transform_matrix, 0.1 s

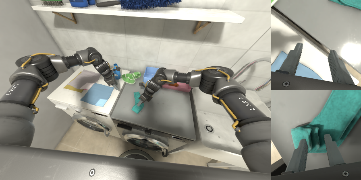R 503 4 341, -15 40 -90, 81 -48 -35, 32. L 607 202 411, 8 -30 -95, -96 -27 0, 48. Base. Head 5 50. Camera 127 7 948, 64 6 -77, 9 -100 0
right matrix: 0.570 0.807 -0.153 0.503 0.783 -0.477 0.399 0.004 0.249 -0.347 -0.904 0.341; gripper: 0.032
left matrix: 0.262 -0.961 0.085 0.607 -0.913 -0.275 -0.300 0.202 0.312 0.001 -0.950 0.411; gripper: 0.048
base: 0.000 0.000 0.000
head: 0.089 0.871

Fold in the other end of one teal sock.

right matrix: 0.569 0.822 -0.038 0.515 0.781 -0.525 0.338 -0.006 0.258 -0.222 -0.940 0.344
left matrix: 0.261 -0.961 0.085 0.607 -0.913 -0.275 -0.300 0.202 0.312 0.001 -0.950 0.411
